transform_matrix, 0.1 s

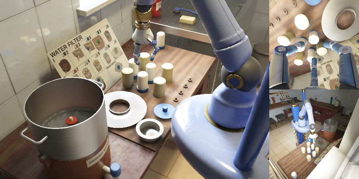R 519 -84 192, -1 0 -100, 75 66 -1, 61, tips 0 -39 146, 33 19 146, -33 20 146. Base. Camera -144 671 805, 54 -57 -62, -73 -68 -1
matrix: -0.657 0.754 -0.007 0.519 0.754 0.657 -0.001 -0.084 0.004 -0.006 -1.000 0.192; gripper: 0.061; thumb: 0.000 -0.039 0.146; index: 0.033 0.019 0.146; middle: -0.033 0.020 0.146
base: 0.000 0.000 0.000

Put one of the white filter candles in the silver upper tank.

matrix: -0.666 0.746 -0.001 0.522 0.746 0.666 -0.006 -0.087 -0.004 -0.005 -1.000 0.164; gripper: 0.062; index: 0.034 0.019 0.146; middle: -0.034 0.020 0.146
